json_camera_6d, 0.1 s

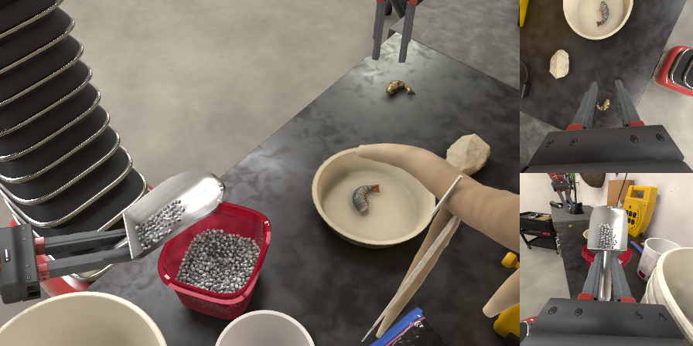R -171 90 660, 92 -12 39, 34 74 -58, 17. L 225 -207 924, -2 87 49, -96 -15 24, 33. Camera 732, 0 -63 -78
{"right": {"position": [-0.171, 0.090, 0.660], "rotation": [0.219, -0.658, -0.720, 0.339, 0.743, -0.577], "gripper": 0.017}, "left": {"position": [0.225, -0.207, 0.924], "rotation": [-0.281, 0.467, -0.838, -0.960, -0.151, 0.238], "gripper": 0.033}}

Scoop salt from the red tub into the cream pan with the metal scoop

{"right": {"position": [-0.129, 0.070, 0.677], "rotation": [0.214, -0.658, -0.722, 0.335, 0.744, -0.578], "gripper": 0.000}, "left": {"position": [0.225, -0.207, 0.924], "rotation": [-0.281, 0.467, -0.839, -0.960, -0.151, 0.237], "gripper": 0.033}}
